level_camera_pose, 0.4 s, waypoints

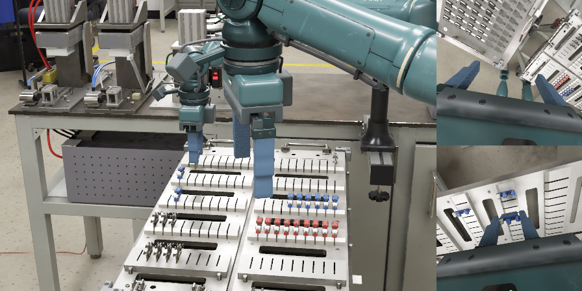R -64 559 1379, 0 100 0, 17 0 99, 39. L 33 314 730, 0 100 0, -16 0 99, 110. Base. Camera 1432, -1 37 93, 100 2 0
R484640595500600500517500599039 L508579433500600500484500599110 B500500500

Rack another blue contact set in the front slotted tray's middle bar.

R506636568500600500516500599001
